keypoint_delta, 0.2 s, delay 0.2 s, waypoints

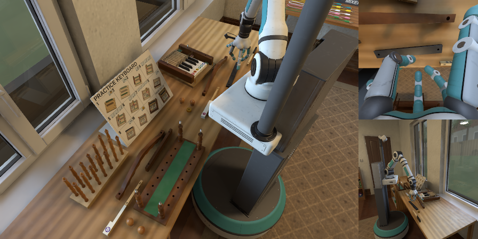R 361 911 1228, -1 100 0, 99 1 14, 31, tips 0 -23 146, 112 -37 130, 14 19 146, -14 19 146, -112 -36 130. Base. Camera 1017, 0 77 63, 100 0 0

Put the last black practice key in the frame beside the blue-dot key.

R585516581510500523496499476t500501500i502499498m500500500r500499500l498499498 B500500500
